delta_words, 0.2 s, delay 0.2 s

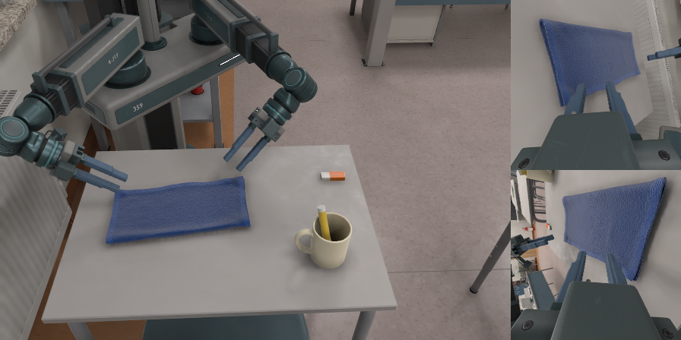R -313 719 723, 80 60 5, -60 80 -8, 30. L -49 722 797, -65 62 -44, -71 -70 8, 30. Camera 1565, 0 69 73, 100 0 0

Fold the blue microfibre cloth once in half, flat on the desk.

R left 1 up 35 away 1 tipnear 5 cw 3 tipright 10 L left 1 up 36 away 22 tipnear 1 cw 2 tipleft 11
